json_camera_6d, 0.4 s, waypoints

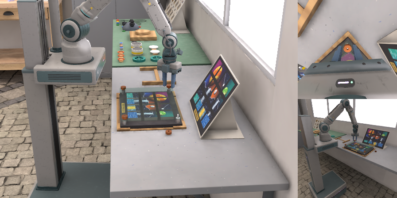R 98 -71 1997, 0 91 41, 84 22 -49, 34. Base. Camera 822, 0 -91 -41
{"arm": {"position": [0.098, -0.071, 1.997], "rotation": [0.543, -0.347, 0.765, 0.840, 0.225, -0.494], "gripper": 0.034}, "base": [0.000, 0.000, 0.000]}

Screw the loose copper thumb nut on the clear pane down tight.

{"arm": {"position": [0.098, -0.071, 1.997], "rotation": [-0.387, -0.380, 0.840, 0.922, -0.158, 0.353], "gripper": 0.034}, "base": [0.000, 0.000, 0.001]}
